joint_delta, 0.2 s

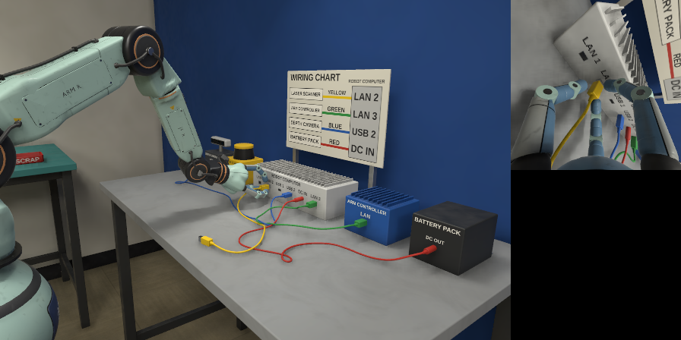R joints -21 50 96 30 -44 43, 695 193 45, 92 0 -39, 20 -86 46, 30, tips 0 -23 146, 19 11 147, -20 12 147. Torso joints 280. Base. Camera 18 -729 381, 56 79 -24, 82 -58 0

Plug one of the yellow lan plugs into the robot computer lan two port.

R500503498500498502500t500500500i500500500m500499500 B500500500
